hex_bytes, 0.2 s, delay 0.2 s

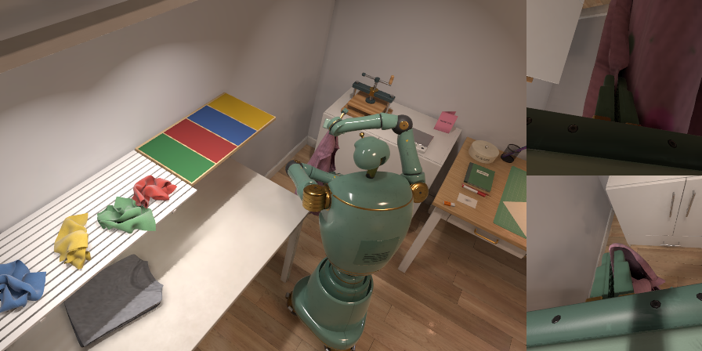R 455 1156 1558, 15 59 80, 96 11 -26, 3. L 494 1537 1568, -21 57 79, -95 7 -30, 3. Base. Camera 2302, 5 70 71, 100 -8 0

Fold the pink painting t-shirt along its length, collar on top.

79281A82480E7BB77FF5A7D687B8747E880966EF3F800800800
